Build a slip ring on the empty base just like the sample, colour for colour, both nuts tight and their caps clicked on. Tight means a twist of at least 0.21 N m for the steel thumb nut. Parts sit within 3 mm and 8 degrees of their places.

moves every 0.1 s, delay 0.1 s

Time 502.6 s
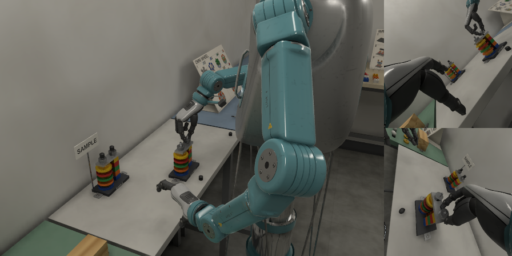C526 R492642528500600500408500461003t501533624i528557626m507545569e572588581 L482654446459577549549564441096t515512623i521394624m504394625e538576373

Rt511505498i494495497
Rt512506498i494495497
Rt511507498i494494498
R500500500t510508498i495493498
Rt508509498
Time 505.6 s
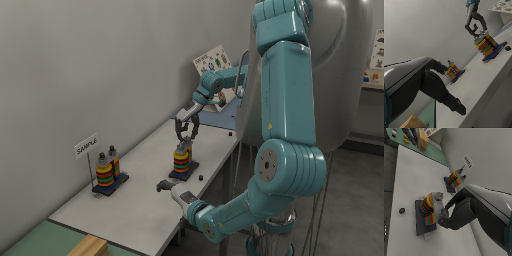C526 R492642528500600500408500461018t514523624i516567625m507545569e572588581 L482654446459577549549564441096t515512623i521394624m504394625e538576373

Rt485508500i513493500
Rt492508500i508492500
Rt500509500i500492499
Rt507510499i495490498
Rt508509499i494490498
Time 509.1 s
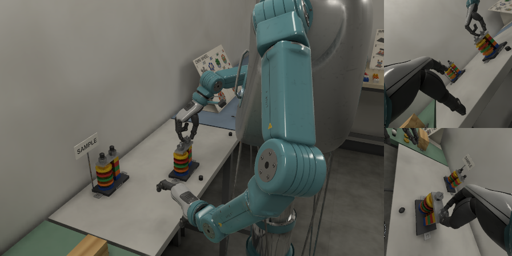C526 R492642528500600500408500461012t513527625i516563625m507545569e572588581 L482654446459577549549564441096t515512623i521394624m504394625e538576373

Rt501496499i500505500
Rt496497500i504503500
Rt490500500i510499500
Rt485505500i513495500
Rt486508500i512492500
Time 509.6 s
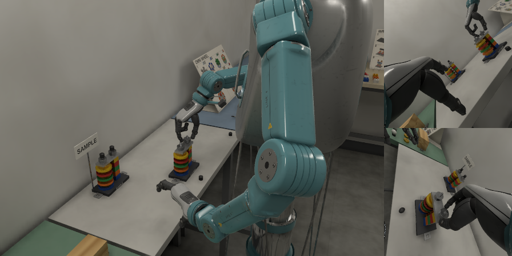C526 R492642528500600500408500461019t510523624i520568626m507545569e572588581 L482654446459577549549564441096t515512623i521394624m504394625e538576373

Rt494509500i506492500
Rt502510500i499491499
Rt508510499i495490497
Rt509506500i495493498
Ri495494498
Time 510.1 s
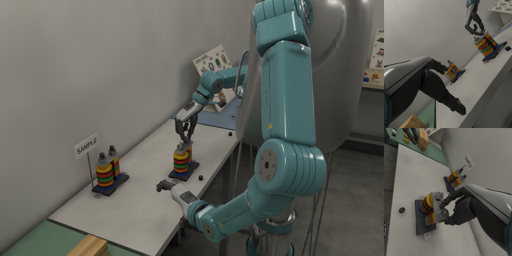C526 R492642528500600500408500461002t500534624i530557625m507545569e572588581 L482654446459577549549564441096t515512623i521394624m504394625e538576373

Rt508505500i495495498
Rt509505499i494495498
Rt510505498i494495497
Rt511505498i493495497
Rt512506498i494494497
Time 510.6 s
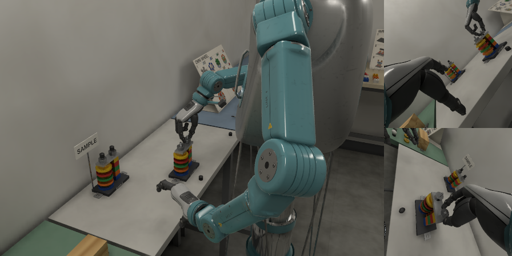C526 R492642528500600500408500461008t504530624i524561626m507545569e572588581 L482654446459577549549564441096t515512623i521394624m504394625e538576373

R500500500t511507498i494493498
Rt510509498
Rt505500500i497501500
Rt503498500i499503500
Rt501496500i499505500
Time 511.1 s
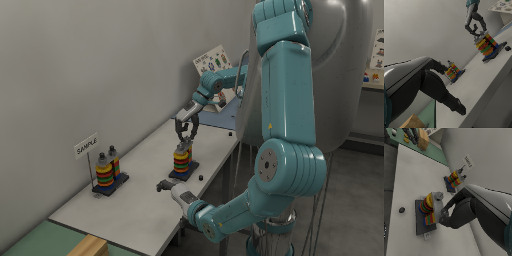C526 R492642528500600500408500461014t514526624i516564626m507545569e572588581 L482654446459577549549564441096t515512623i521394624m504394625e538576373

Rt498497500i501503500
Rt492499500i507501500
Rt487503500i513496500
Rt486507500i514493500
Rt491508499i509492499
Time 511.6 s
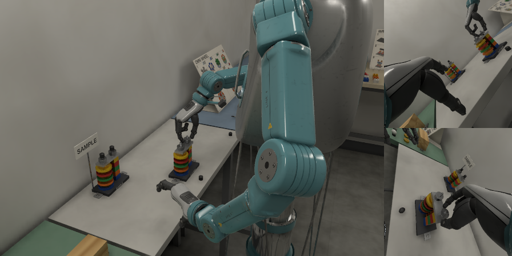C526 R492642528500600500408500461016t504525625i526566626m507545569e572588581 L482654446459577549549564441096t515512623i521394624m504394625e538576373

Rt498509500i501492499
Rt505510499i495491498
Rt508510499i494491498
Rt508505499i495494498
Rt508505500
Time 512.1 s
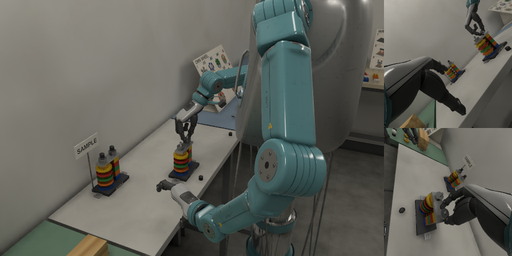C526 R492642528500600500408500461002t500534624i528557625m507545569e572588581 L482654446459577549549564441096t515512623i521394624m504394625e538576373

Rt509504500i496495498
Rt510505499i495495498
Rt511505498i494495497
Rt511506498i493495497
Rt511507498i493494497
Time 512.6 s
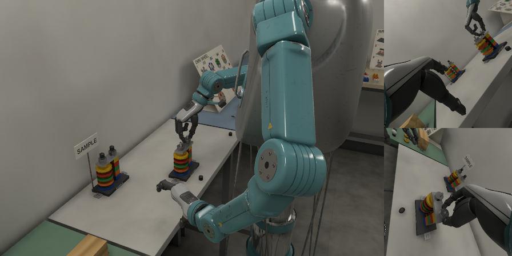C526 R492642528500600500408500461009t505529624i523561626m507545569e572588581 L482654446459577549549564441096t515512623i521394624m504394625e538576373

Rt511508498
Ri497492498
Rt504499500i498502500
Rt502496500i499504500
Rt500496500i500504500
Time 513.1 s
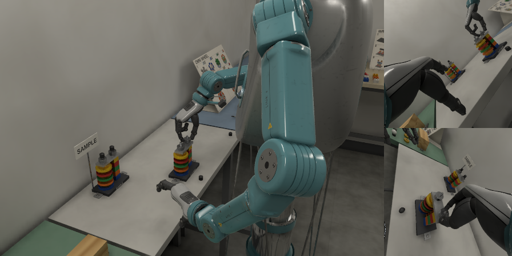C526 R492642528500600500408500461014t514526624i515565626m507545569e572588581 L482654446459577549549564441096t515512623i521394624m504394625e538576373

Rt495498500i505502500
Rt489502500i511499500
Rt485506500i514495500
Rt487508500i511493500
Rt495508499i504492499
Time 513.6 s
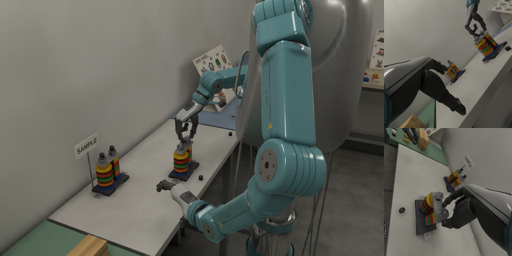C526 R492642528500600500408500461013t501526625i528565626m507545569e572588581 L482654446459577549549564441096t515512623i521394624m504394625e538576373

Rt504509499i498491498
Rt508510499i494490498
Rt508506500
Rt508505500i496494499
Rt509505499i496495498
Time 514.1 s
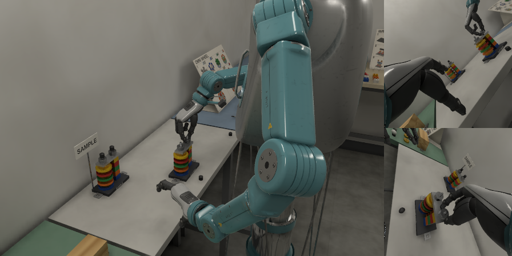C526 R492642528500600500408500461003t501533624i528557626m507545569e572588581 L482654446459577549549564441096t515512623i521394624m504394625e538576373

Rt510505499i495495498
Rt511505498i494495497
Rt511505498i493495497
Rt511506498i493494497
Rt511508498i494493497
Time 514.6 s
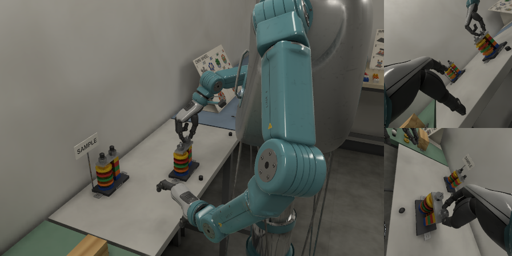C526 R492642528500600500408500461010t507528624i522562626m507545569e572588581 L482654446459577549549564441096t515512623i521394624m504394625e538576373

Ri496492498
Rt504500500i497501500
Rt503497500i499503500
Rt502496500i500505500
Rt498497500i503503500
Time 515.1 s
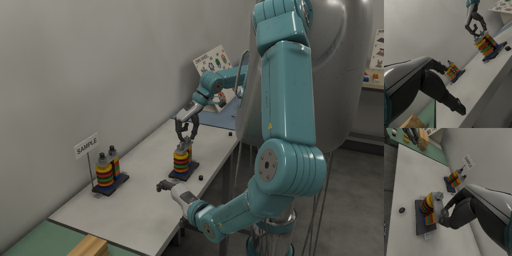C526 R492642528500600500408500461015t514525624i515566626m507545569e572588581 L482654446459577549549564441096t515512623i521394624m504394625e538576373

Rt491500500i508500500
Rt486504500i513496500
Rt485508500i513493500
Rt492508499i508492499
Rt500509499i500492498
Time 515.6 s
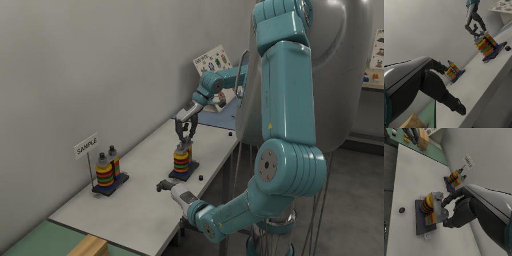C526 R492642528500600500408500461011t499528625i530563626m507545569e572588581 L482654446459577549549564441096t515512623i521394624m504394625e538576373

Rt507510499i495490498
Rt508509499i494491498
Rt508505500i495494499
Rt508505500
Rt509504500i495495498
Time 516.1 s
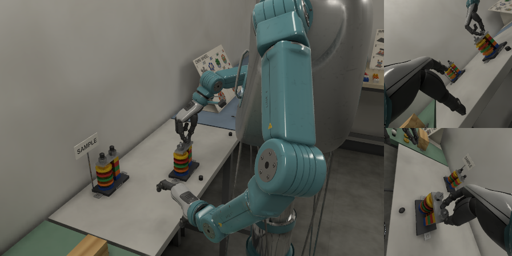C526 R492642528500600500408500461003t501533624i528558626m507545569e572588581 L482654446459577549549564441096t515512623i521394624m504394625e538576373

Rt510505499i494495497
Rt511505498i493495497
Rt512506498i494495497
Rt512507498i495493498
Ri496492498
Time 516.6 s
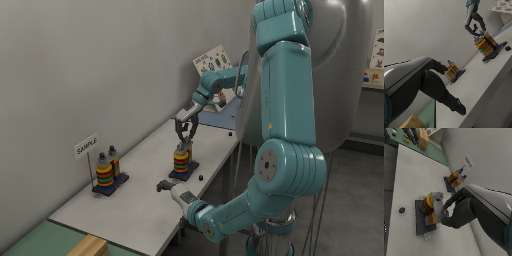C526 R492642528500600500408500461010t507528624i521562626m507545569e572588581 L482654446459577549549564441096t515512623i521394624m504394625e538576373

Rt508509498
Rt503498500i498502500
Rt502496499i499505499
Rt499496499i500505499
Rt494498500i506502500
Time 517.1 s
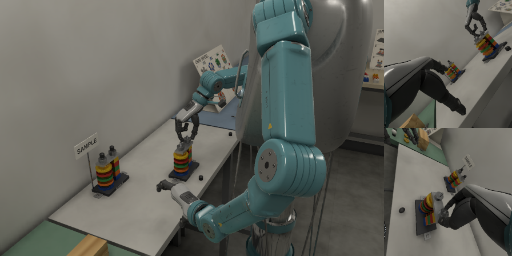C526 R492642528500600500408500461016t515524624i516566625m507545569e572588581 L482654446459577549549564441096t515512623i521394624m504394625e538576373

Rt488502500i512498500
Rt485507500i514493500
Rt489509500i510492500
Rt497509500i503492500
Rt504510500i496491499
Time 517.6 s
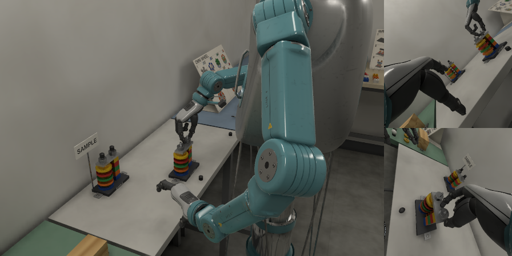C526 R492642528500600500408500461008t498530624i531561626m507545569e572588581 L482654446459577549549564441096t515512623i521394624m504394625e538576373

Rt508510499i494490497
Rt508506500i495493498
Rt508505500i496494498
Rt509504499i495495498
Rt509504499i494495498
Rt511505498i494495497
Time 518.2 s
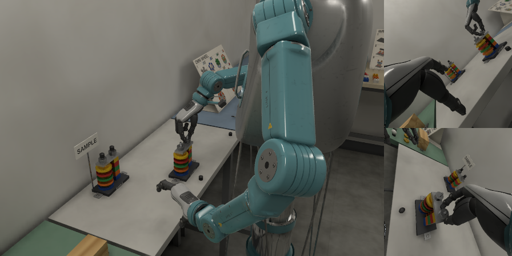C526 R492642528500600500408500461004t502533624i528558626m507545569e572588581 L482654446459577549549564441096t515512623i521394624m504394625e538576373

Rt511506498i493495497
Rt512507498i494494497
R500500500t511508498i495493497
Ri496492498
Rt504499500i497501500
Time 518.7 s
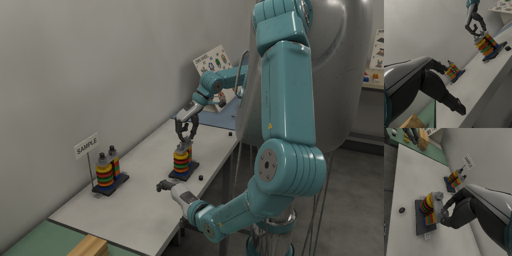C526 R492642528500600500408500461012t511527624i518563626m507545569e572588581 L482654446459577549549564441096t515512623i521394624m504394625e538576373

Rt502497500i499504500
Rt501496500i500505500
Rt496497500i504503500
Rt490501500i510499500
Rt486505500i514495500
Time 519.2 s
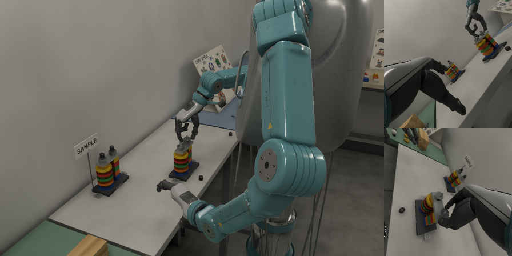C526 R492642528500600500408500461018t514524624i516568626m507545569e572588581 L482654446459577549549564441096t515512623i521394624m504394625e538576373

Rt487508500i513492500
Rt494508499i506492499
Rt501509499i498491498
Rt507510499i494490498
Rt508506500i494493498
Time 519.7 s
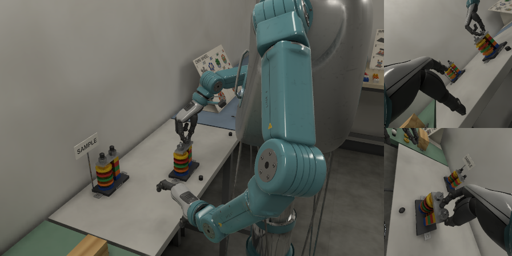C526 R492642528500600500408500461004t499532624i531558625m507545569e572588581 L482654446459577549549564441096t515512623i521394624m504394625e538576373

Rt508505500
Rt508505500i495495498
Rt509505499i495495498
Rt510505499i494495498
Rt511505498i494495497
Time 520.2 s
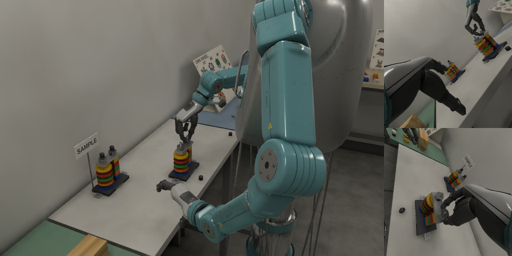C526 R492642528500600500408500461005t502532624i527558625m507545569e572588581 L482654446459577549549564441096t515512623i521394624m504394625e538576373

Rt512506498i494494497
Rt512508498i495493497
Ri496492498
Rt505500500i496501500
Rt503498500i498503500
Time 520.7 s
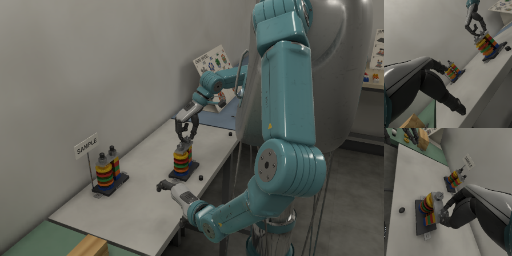C526 R491642528500600500408500461012t511527624i518563625m507545569e572588581 L482654446459577549549564441096t515512623i521394624m504394625e538576373

Rt501496499i499505499
Rt499497500i502504500
Rt492499500i507501500
Rt487503500i513496500
Rt486507500i514493500
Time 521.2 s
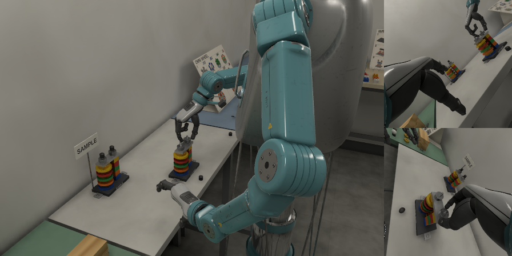C526 R492642528500600500408500461019t512523624i518568626m507545569e572588581 L482654446459577549549564441096t515512623i521394624m504394625e538576373

Rt491508500i509492500
Rt498509499i501492499
Rt505510499i495490498
Rt508510499i494490498
Rt508505500i495494498
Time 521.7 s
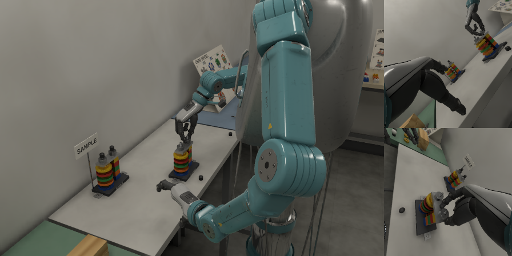C526 R492642528500600500408500461003t500533624i530557625m507545569e572588581 L482654446459577549549564441096t515512623i521394624m504394625e538576373

Rt508505500
Rt509505499i495495497
Rt510505499i495495498
Rt511505499i494495498
Rt512506498i494495497
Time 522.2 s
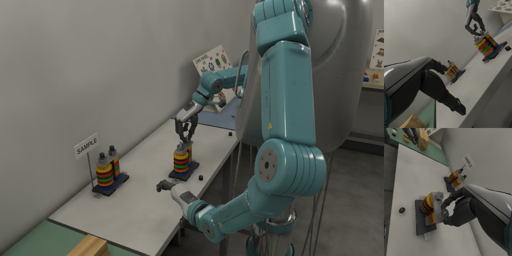C526 R492642528500600500408500461006t503531624i526559625m507545569e572588581 L482654446459577549549564441096t515512623i521394624m504394625e538576373

Rt512507498i494494497
Ri495493497
R500500500t508509498i496492498
Rt504499499i497502500
Rt503496499i499504500
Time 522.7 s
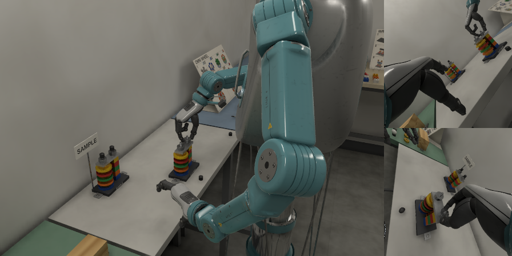C526 R492642528500600500408500461012t512527625i516563625m507545569e572588581 L482654446459577549549564441096t515512623i521394624m504394625e538576373

Rt501496500i501505500
Rt495498500i505503500
Rt488502500i510499500
Rt485506500i514494500
Rt488508500i512492500
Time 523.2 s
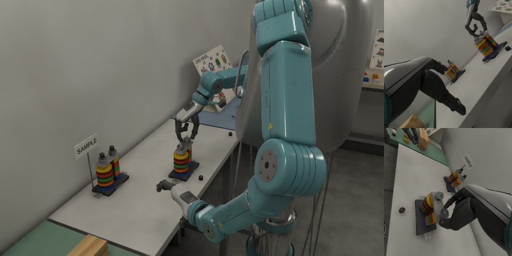C526 R492642528500600500408500461018t509524624i521568626m507545569e572588581 L482654446459577549549564441096t515512623i521394624m504394625e538576373

Rt496508500i505492499
Rt503509500i497491499
Rt507510499i493490498
Rt508506500
Rt508505500i496494498
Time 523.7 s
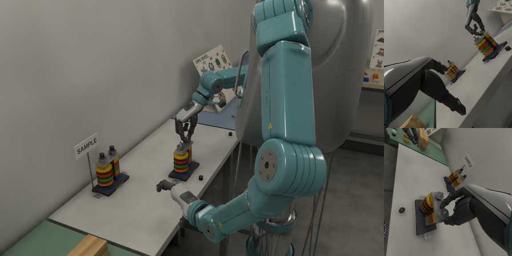C526 R492642528500600500408500461003t500533624i529557625m507545569e572588581 L482654446459577549549564441096t515512623i521394624m504394625e538576373

Rt509505500i496495498
Rt509505499i495495498
Rt510505498i494495497
Rt511505498i493495497
Rt512506498i494494497
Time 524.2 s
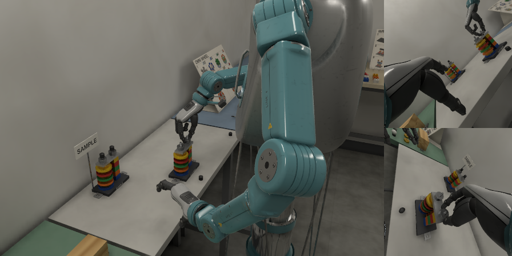C526 R492642528500600500408500461006t503531624i526560626m507545569e572588581 L482654446459577549549564441096t515512623i521394624m504394625e538576373

Rt511508498i494493498
Rt509509498
Rt505500500i497501500
Rt503497500i499503500
Rt501496499i499505499
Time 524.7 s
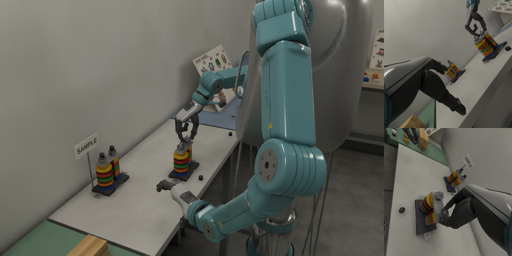C526 R492642528500600500408500461013t513527625i516564626m507545569e572588581 L482654446459577549549564441096t515512623i521394624m504394625e538576373

Rt497497499i502503499
Rt491500500i509501500
Rt486504500i514496500
Rt486508500i514493500
Rt492508500i507492500
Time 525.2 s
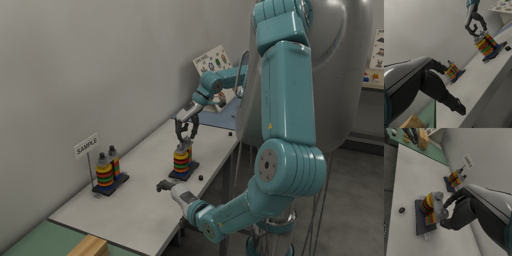C526 R492642528500600500408500461017t506524624i524567626m507545569e572588581 L482654446459577549549564441096t515512623i521394624m504394625e538576373

Rt500509500i500491499
Rt506510499i494490498
Rt508509499i494491498
Rt508505500i495494498
Ri496495498
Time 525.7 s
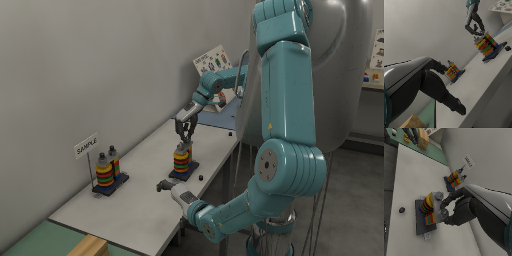C526 R492642528500600500408500461002t500534624i529557625m507545569e572588581 L482654446459577549549564441096t515512623i521394624m504394625e538576373

Rt509504499i495495497
Rt510505499i494495498
Rt512505498i494495497
Rt512506498i494494497
Rt511507498i494493497
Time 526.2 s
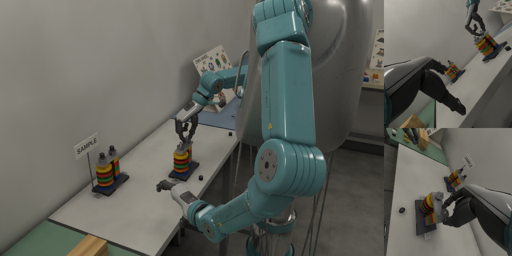C526 R492642528500600500408500461008t505530624i523561626m507545569e572588581 L482654446459577549549564441096t515512623i521394624m504394625e538576373

R500500500t510509498i495492498
Ri497492498
Rt503499500i498502500
Rt501496500i499505500
Ri501505500
